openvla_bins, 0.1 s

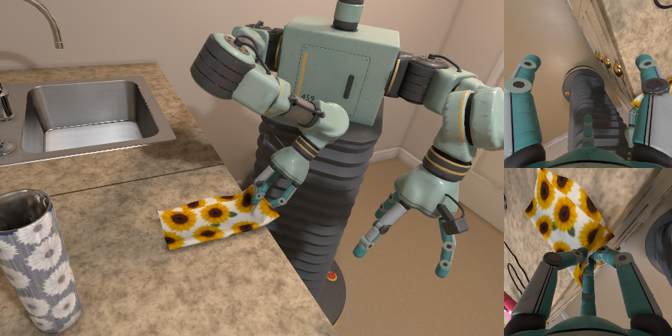R 16 77 797, -64 74 20, 64 36 68, 1, tips 0 -8 146, 7 5 145, -7 5 145. L 245 128 579, -26 83 50, -86 3 -50, 142, tips 0 82 147, 71 -41 146, -71 -41 147. Camera 547, 10 -81 -58

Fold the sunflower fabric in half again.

123 122 121 133 135 118 0 128 128 128 128 128 128 128 128 128 128 128 128 128 128 128 255 128 128 128 128 128 128 128 128 128
